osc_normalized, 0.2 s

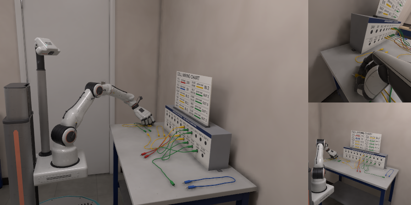R 741 324 -2, 39 16 -91, 39 -92 0, 0, tips 24 53 154, 29 78 156, 9 62 92, -14 58 83, -31 59 75. Base. Camera 78 -1394 573, 37 91 -20, 93 -37 4

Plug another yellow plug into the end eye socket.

[0.000, 0.001, 0.043, 0.000, 0.000, 0.000, 1.00, 0.000, 0.000, 0.000, 0.000, 0.000, 0.000, 0.000, 0.007, -0.007, -0.003, 0.006, -0.006, -0.002, 0.003, -0.007, 0.000, 0.000, 0.000]
